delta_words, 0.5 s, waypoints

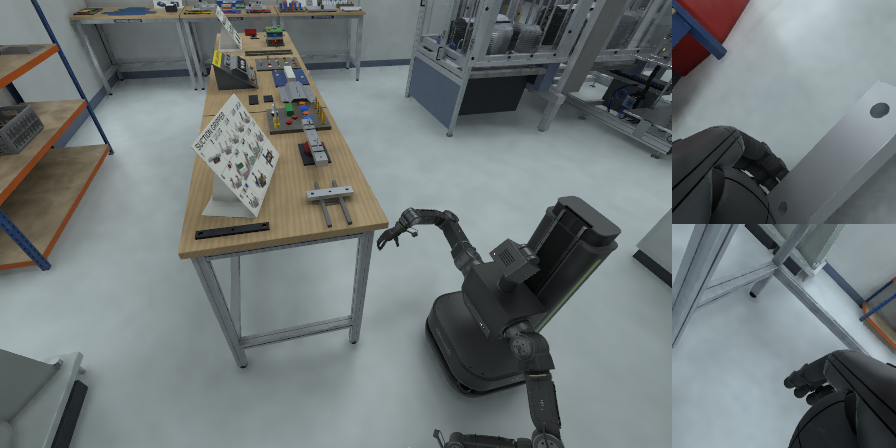R 295 1165 1110, 0 100 0, -97 0 -24, 81, tips 13 -10 103, 18 89 104, 3 89 105, -11 90 102, -24 88 86. L 402 1558 247, 0 100 0, 72 0 69, 35, tips 13 -16 105, 17 -64 105, 3 -64 106, -11 -64 102, -23 -60 92. Base. Camera 1595, 1 67 74, 100 -2 0

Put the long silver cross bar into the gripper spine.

R right 0 L up 3 close 15t499485497i501508499m500506499r500501500l500500500 B500500500
